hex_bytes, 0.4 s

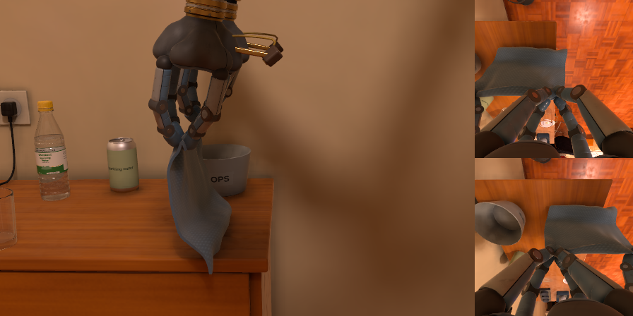R -69 169 1011, -20 98 1, -75 -15 -64, 5, tips 0 -6 181, 6 5 182, -3 18 175, -12 2 176. L -85 169 828, -20 98 1, 63 14 -76, 14, tips 0 11 179, 5 -2 179, 1 -23 177, -16 -4 178. Camera 369, -1 24 97, 100 3 0

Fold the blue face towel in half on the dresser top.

6AB9519E383782D7FBFFF8008008008008008008008008008008008006A36A79E47DD82E7F9FFF800800800800800800800800800800800800
